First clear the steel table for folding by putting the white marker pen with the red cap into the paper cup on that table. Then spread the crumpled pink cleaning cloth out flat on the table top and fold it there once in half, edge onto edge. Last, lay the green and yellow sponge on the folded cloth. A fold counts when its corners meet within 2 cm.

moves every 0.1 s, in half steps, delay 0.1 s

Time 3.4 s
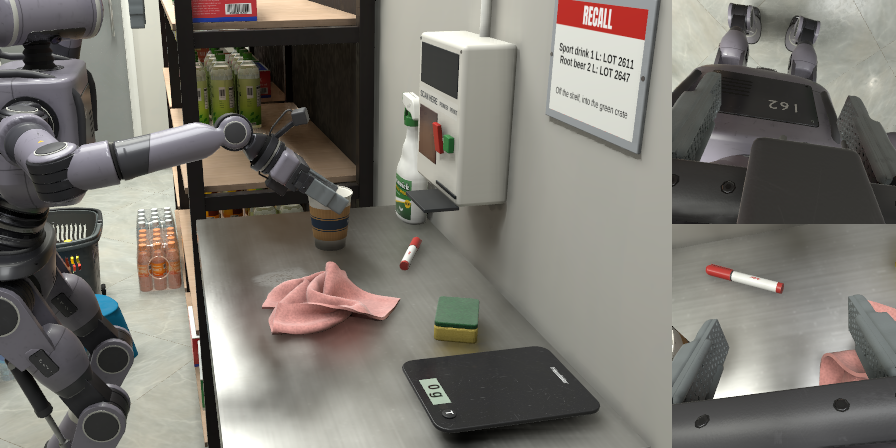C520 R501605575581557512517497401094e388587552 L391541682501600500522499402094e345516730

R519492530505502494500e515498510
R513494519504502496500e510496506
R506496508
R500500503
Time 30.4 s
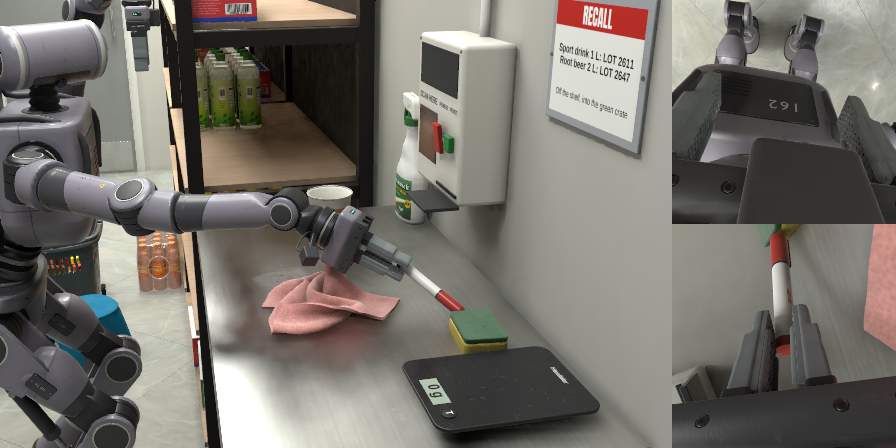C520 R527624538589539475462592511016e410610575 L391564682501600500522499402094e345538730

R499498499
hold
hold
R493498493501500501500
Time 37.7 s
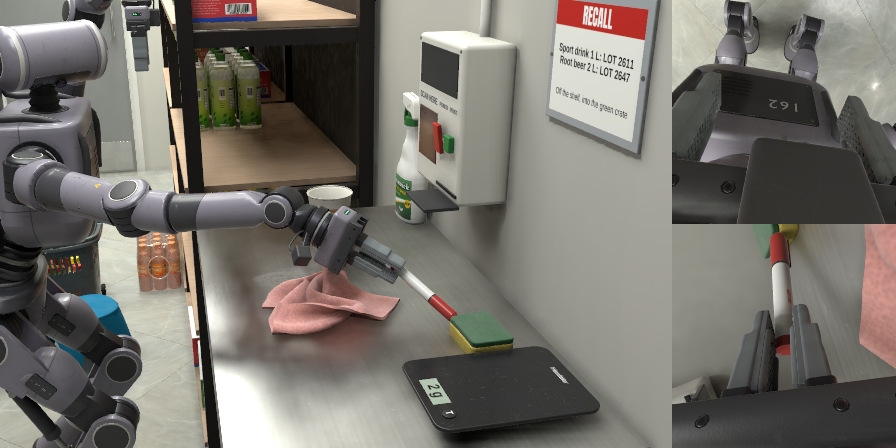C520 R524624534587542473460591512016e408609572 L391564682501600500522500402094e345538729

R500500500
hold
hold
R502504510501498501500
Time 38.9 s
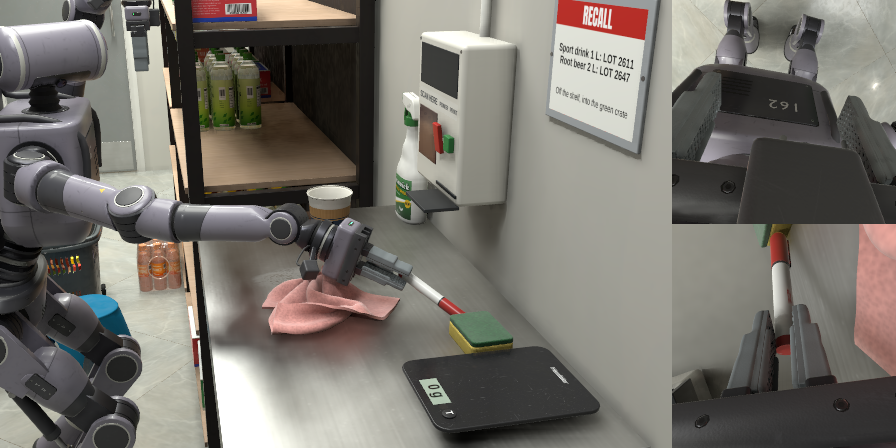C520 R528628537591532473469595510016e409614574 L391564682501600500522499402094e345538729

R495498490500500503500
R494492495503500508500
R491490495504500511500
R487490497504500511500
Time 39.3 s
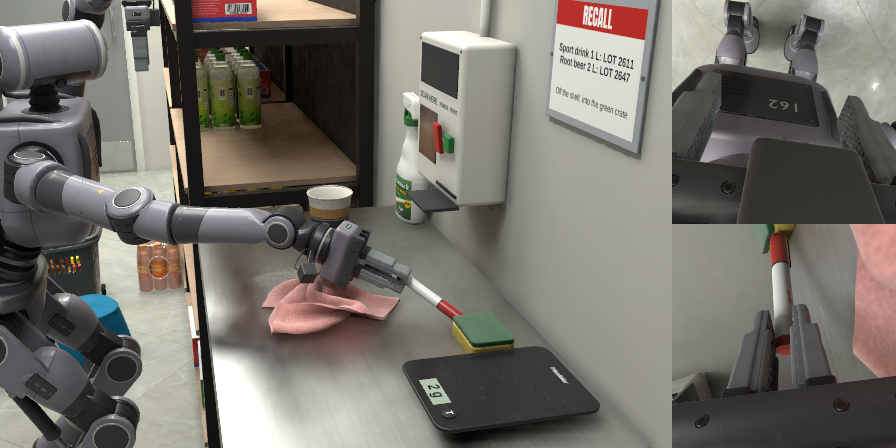C520 R527628535591533474468594509016e409613573 L391564682501600500522499402094e345538729

R486490495504502511500
R487490494504502511500
R488490495502500510500
R493496499502500507500
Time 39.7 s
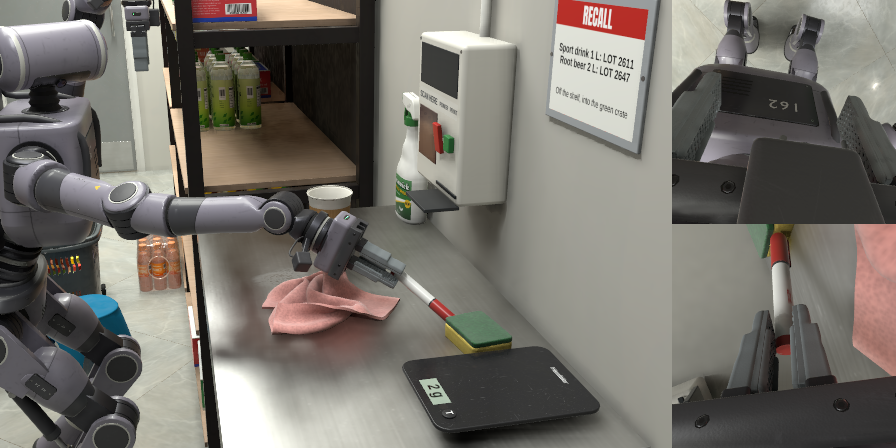C520 R524625534587541474460591512016e408610572 L391564682501600500522499402094e345538729

hold
R500500500
hold
hold
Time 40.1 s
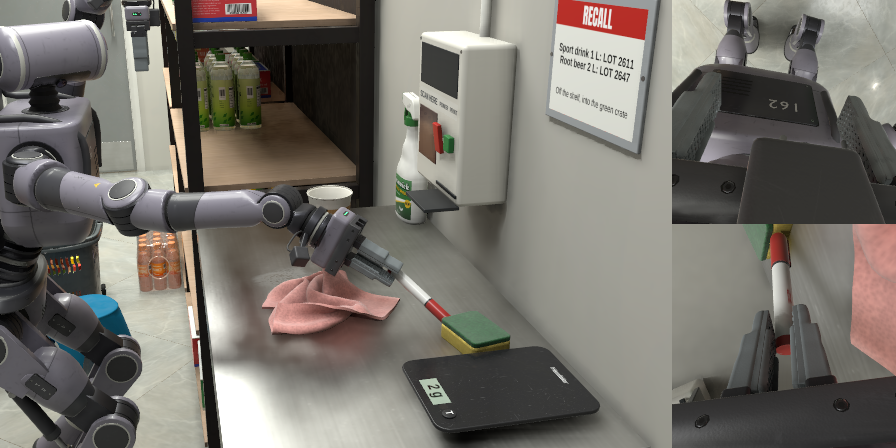C520 R523625534586544475458590513016e408609572 L391564682501600500522499402094e345538729

R501500496499500499500
R499500492
R494498492
R487500491
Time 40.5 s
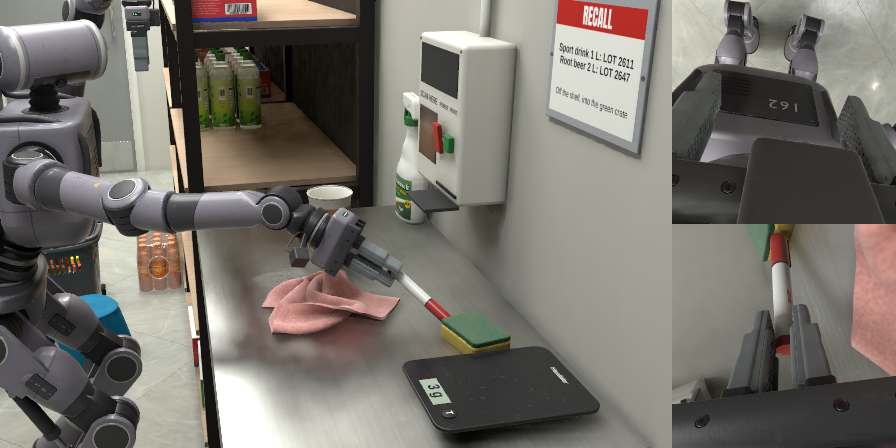C520 R523625533586544475458590512016e408609572 L391564682501600500522499402094e345538729

R485502492
R485502492
R487500494
R487500494
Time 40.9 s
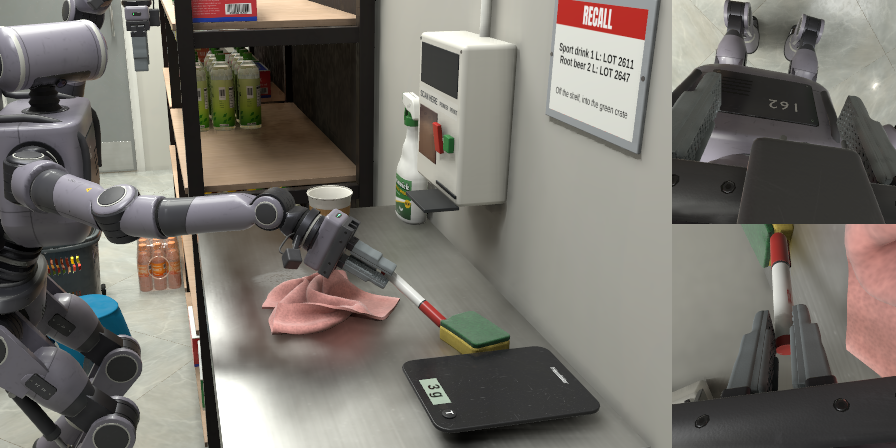C520 R520625531586544474458590512016e404611567 L391564682501600500522499402094e345538729

R487500494
R487500494
hold
hold
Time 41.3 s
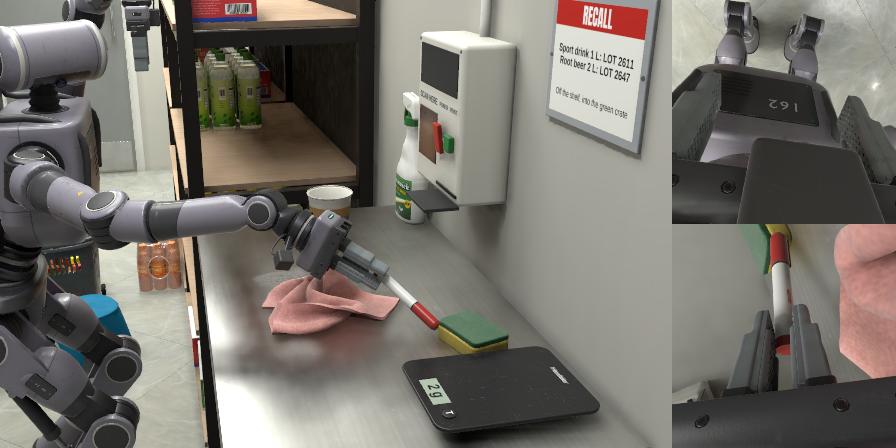C520 R517625530586544474458590512016e401612563 L391564682501600500522499402094e345538729

hold
hold
R496494510500502500500
R496490520500504500500
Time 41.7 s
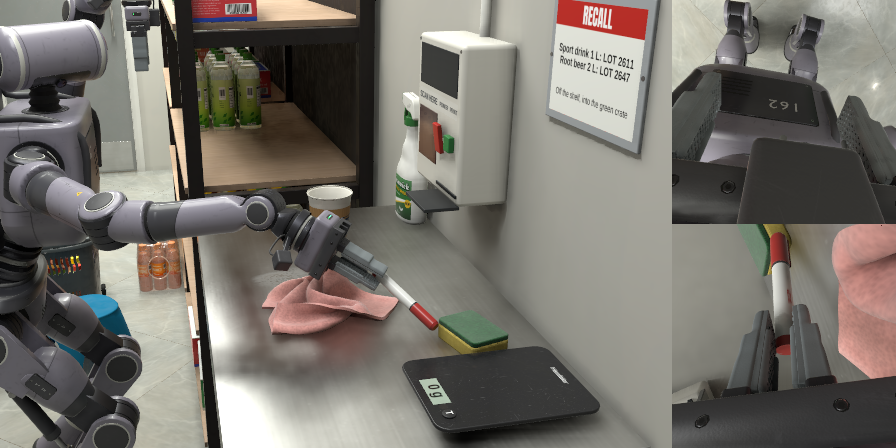C520 R516624531586544474458590513016e400612562 L391564682501600500522500402094e345538729

R507490522500504500500
R521490524
R530492526
R533492526499500499500
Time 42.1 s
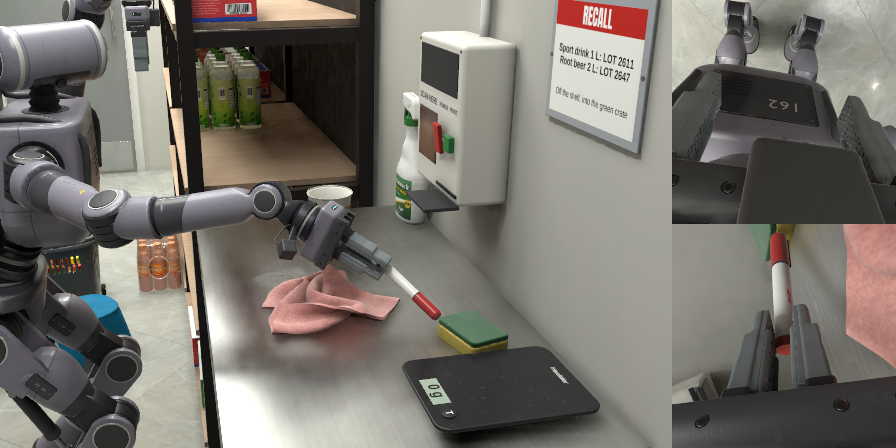C520 R519622535586544473458590513016e402611564 L391564682501600500522500402094e345538729

R534498522498500493500
R532504518496500489500
R531510514495500488500
R530512511495500485500
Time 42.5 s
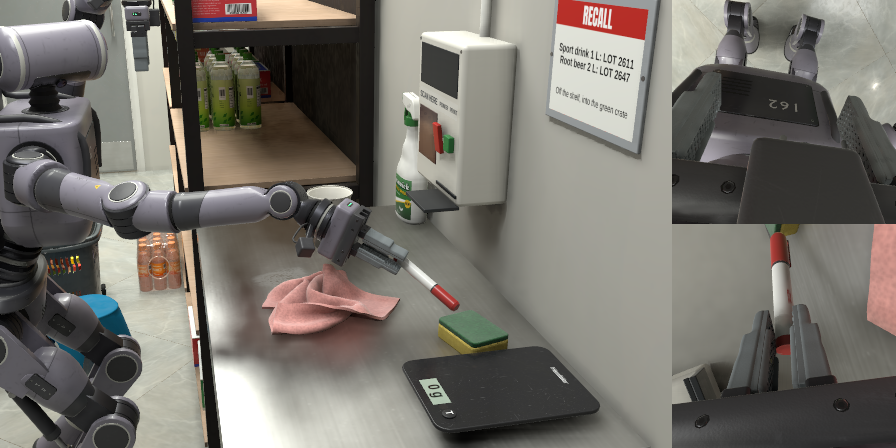C520 R526622540588539472463592512016e408610572 L391564682501600500522500402094e345538729

R523512507496500486500
R511512502496500489500
R505512497496500489500
R505512497496500489500
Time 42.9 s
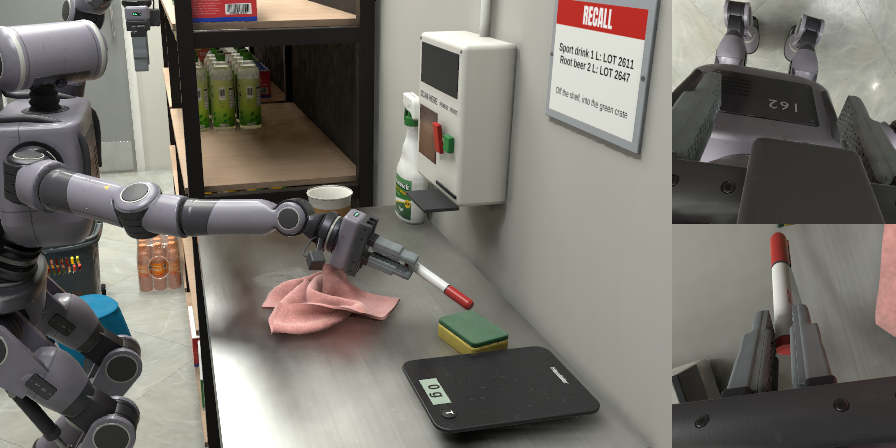C520 R531625541591529471473596509016e411612577 L391564682501600500522500402094e345538729

R505514497497500492500
R505512497497500492500
R505512497496500489500
R504512498498500490500
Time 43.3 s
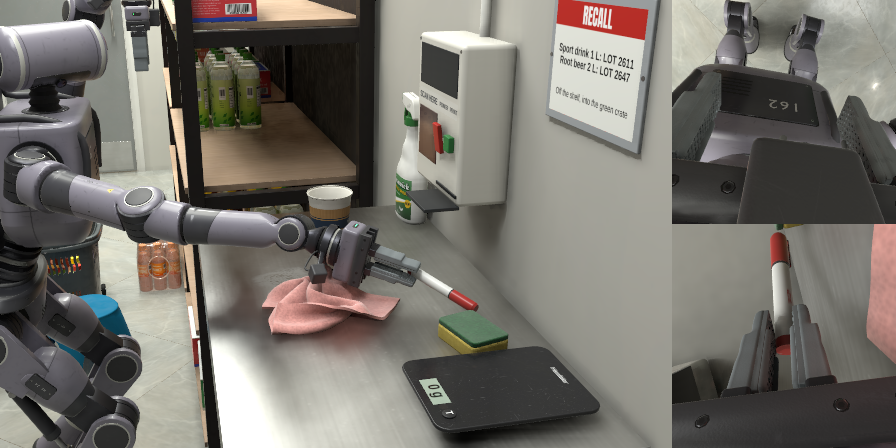C520 R532628540593521470480598506016e412615579 L391564682501600500522499402094e345538729

R503508500
R501502499499500499500
hold
hold
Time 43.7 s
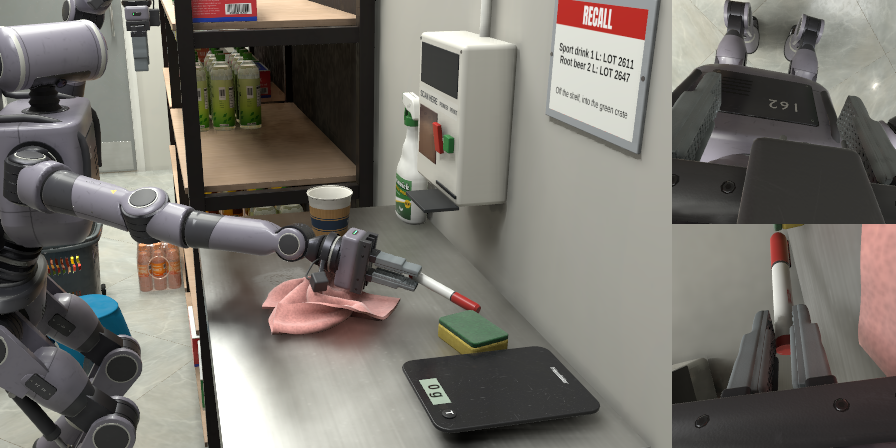C520 R532629540594517470483598505016e413616581 L391564682501600500522499402094e345538729

R500500500
R499500499
R495502493
R495504488
R493504486501500501500
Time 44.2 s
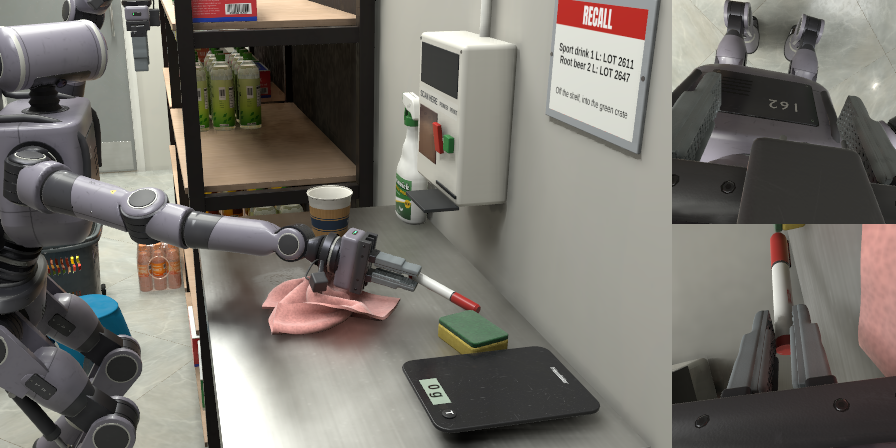C520 R532629539594518470483598505016e412616580 L391564682501600500522499402094e345538729

R493502486
R492498488502500504500
R491496486502500507500
R488494484502500507500
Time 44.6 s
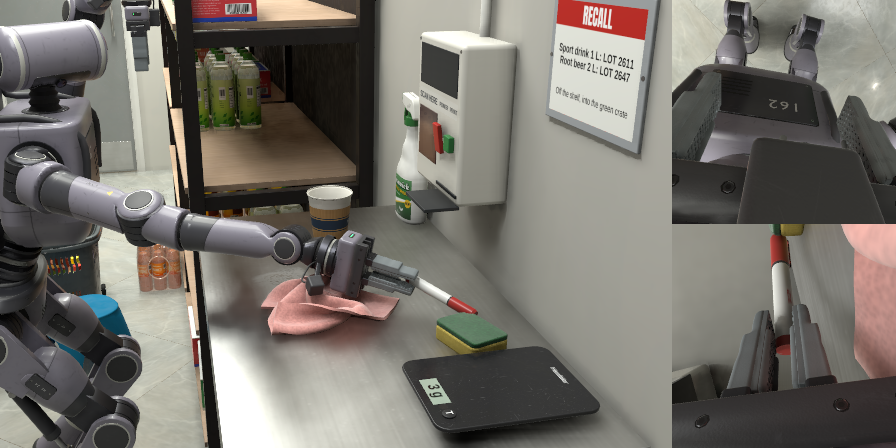C520 R530630537594519470482598506016e411616578 L391564682501600500522499402094e345538729

R488494484503500508500
R489494482502502510500
R488494484502502510500
R488494484503502508500
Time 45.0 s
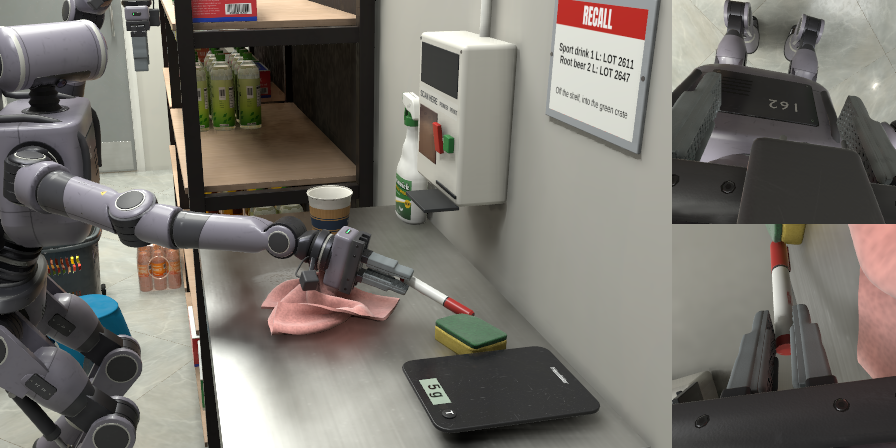C520 R528628534592525471476597507016e409615574 L391564682501600500522499402094e345538729

R488494484503502508500
R488494484502502510500
R488496487502502507500
hold
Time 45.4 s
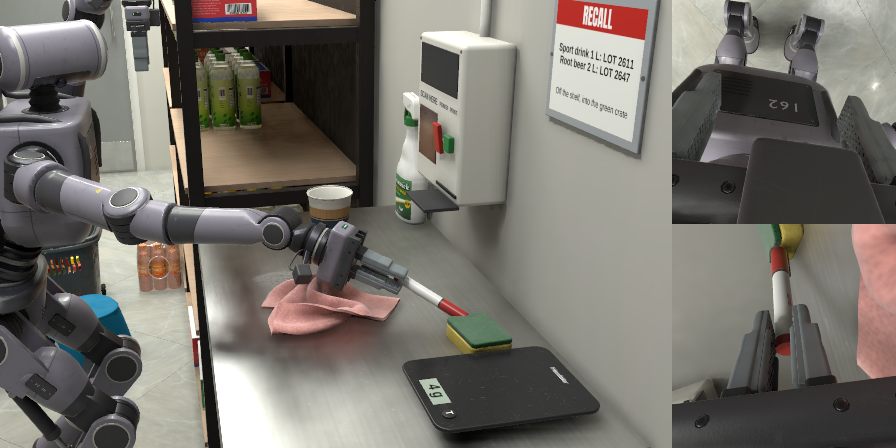C520 R525626531590533472469594510016e407613571 L391564682501600500522499402094e345538729

hold
R501502499499500501500
hold
hold
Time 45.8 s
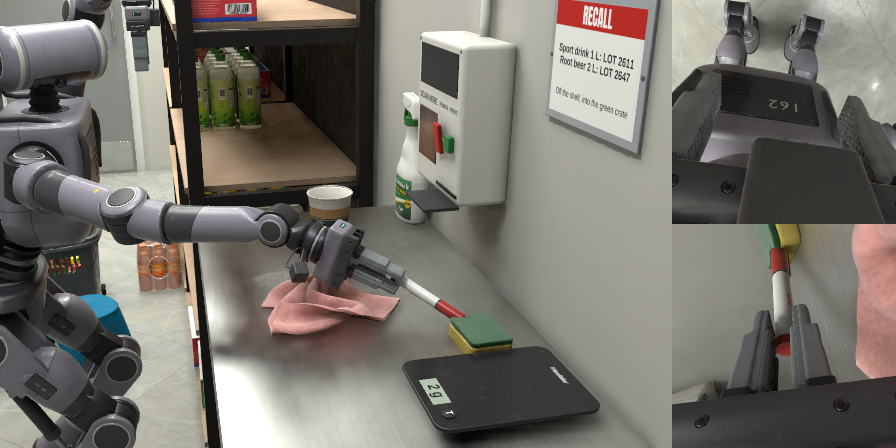C520 R524626530590534472468594510016e407613571 L391564682501600500522499402094e345538729

R499500504500502500500
R498500511
R497502513
R497504516
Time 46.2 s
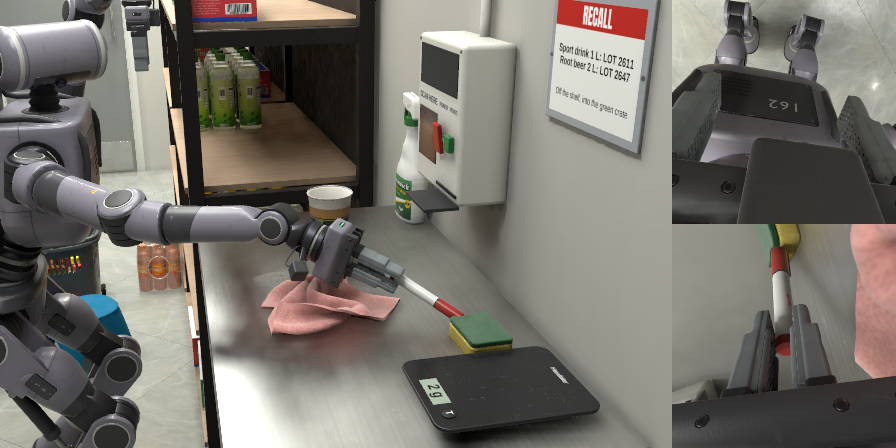C520 R524626531590534472468594510016e406613569 L391564682501600500522499402094e345538729

R497508516
R498510514
R498506509
hold
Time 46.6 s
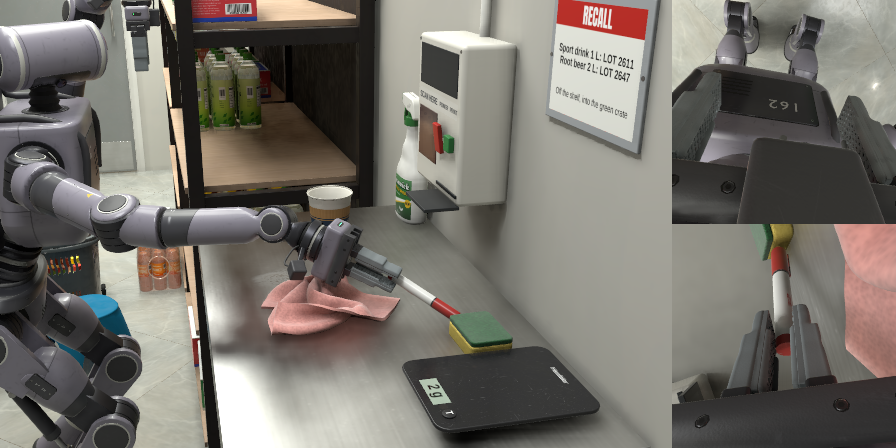C520 R523628535590534471468594510016e403615566 L391564682501600500522499402094e345538730

R500500500
hold
hold
R511502502500502497500
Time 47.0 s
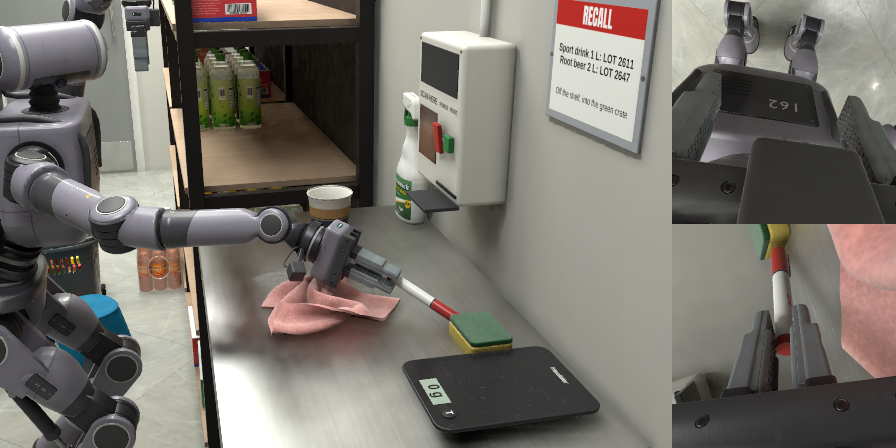C520 R523628535590534472468594510016e403615566 L391564682501600500522499402094e345538730

R520506502500504494500
R517504496
R506502490
hold
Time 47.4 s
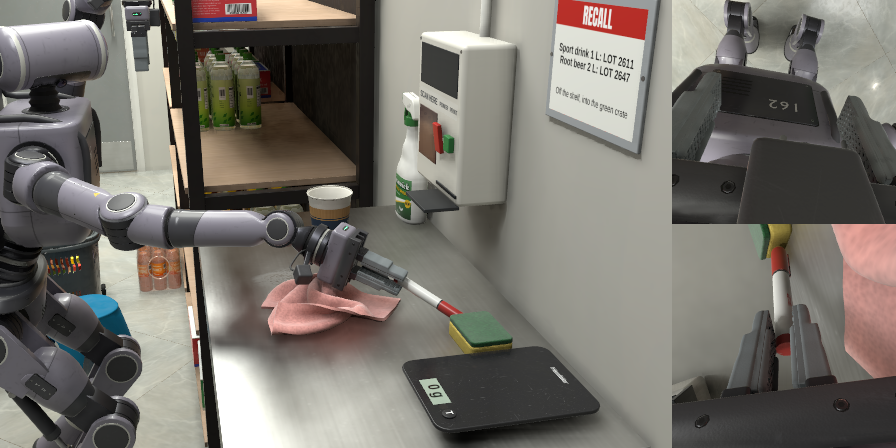C520 R526629535590532470470595511016e407615570 L391564682501600500522499402094e345538729

hold
hold
hold
hold
R483498495499502501500
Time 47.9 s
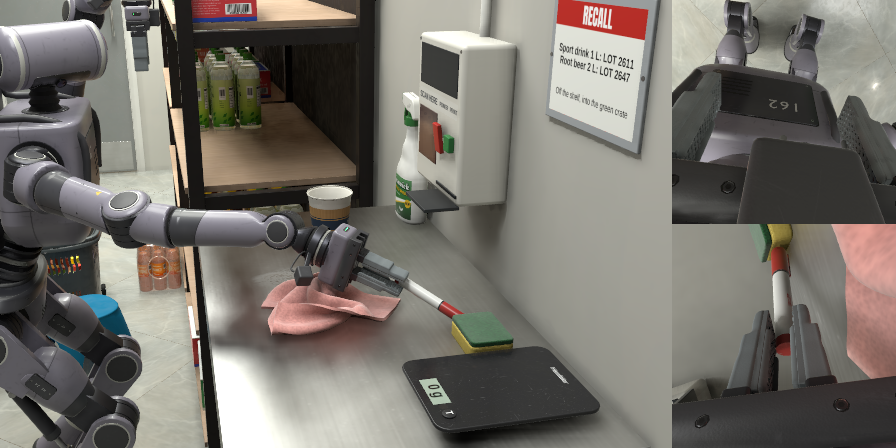C520 R526629534590532470470595511016e407615571 L391564682501600500522499402094e345538729

R463498491
R451496486500500506500e445498438
R451492480502500510500e452484449
R453490475505500512500e458486463
